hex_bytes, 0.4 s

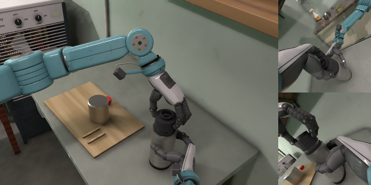R 95 568 508, -64 17 75, 76 0 65, 64, tips 15 9 124, 21 88 126, 5 88 125. L 92 483 511, 0 100 1, -83 0 55, 53, tips 15 -12 124, 21 -80 125, 3 -80 125. Camera 673, 2 61 79, 100 -4 0

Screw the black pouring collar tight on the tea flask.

8008008008008008007B48118018008008008007ED8058007FF80480180780198599D7EC801801800800800800800800
